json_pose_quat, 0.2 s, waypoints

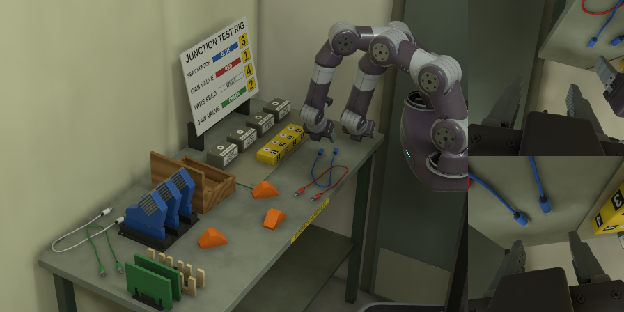R 366 -314 76, -25 -63 -74, 93 -38 0, 60. L 252 -183 167, -26 -73 -64, 94 -33 -1, 60. Base. Camera 602 1967 1381, 3 -85 -52, -100 -3 0
{"right": {"position": [0.366, -0.314, 0.076], "rotation": [0.203, 0.774, 0.520, -0.299], "gripper": 0.060}, "left": {"position": [0.252, -0.183, 0.167], "rotation": [0.243, 0.737, 0.524, -0.350], "gripper": 0.060}, "base": [0.000, 0.000, 0.000]}

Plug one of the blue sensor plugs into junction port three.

{"right": {"position": [0.368, -0.315, 0.062], "rotation": [0.222, 0.755, 0.536, -0.306]}, "left": {"position": [0.246, -0.213, 0.168], "rotation": [0.277, 0.707, 0.543, -0.359]}}
